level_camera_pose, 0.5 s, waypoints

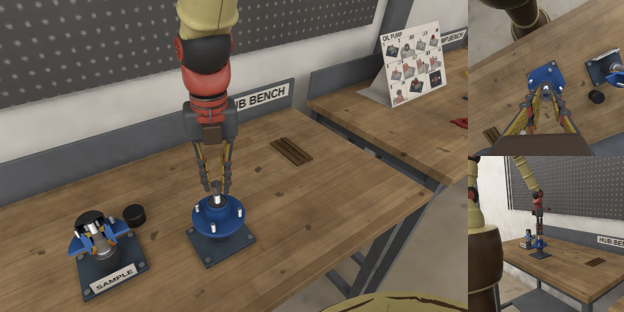R -48 403 427, 0 100 0, -99 0 -13, 23. Base. Camera 595, -1 62 79, 100 2 0
R488601357500600500401500487023 B500500500

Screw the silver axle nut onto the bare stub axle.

R488601356500600500401500487011
